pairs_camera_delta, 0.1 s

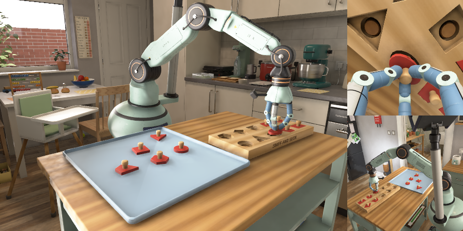R 379 37 914, 0 96 26, 57 -22 79, 13, tips 0 -13 146, 12 7 146, -14 8 146. Base. Camera 1224, 0 -97 -26

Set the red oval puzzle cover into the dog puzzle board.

position x=-1 y=+0 z=+0 rotation rx=+0.0 ry=+0.5 rz=+0.1 grip=-13 thumb thumb_x=+0 thumb_y=+10 thumb_z=-5 index index_x=-13 index_y=-6 index_z=-8 middle middle_x=+13 middle_y=-8 middle_z=-8
